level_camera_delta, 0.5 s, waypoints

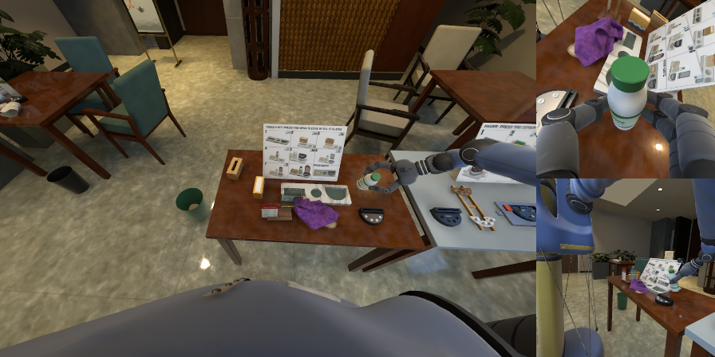R 485 692 500, -71 69 17, -12 -35 93, 48, tips 0 -35 176, 15 35 178, -15 35 178. Base. Camera 1588, -1 80 60, 100 1 0

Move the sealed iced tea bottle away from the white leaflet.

R514510523466530513485t500524492i500482495m500481495 B500500500
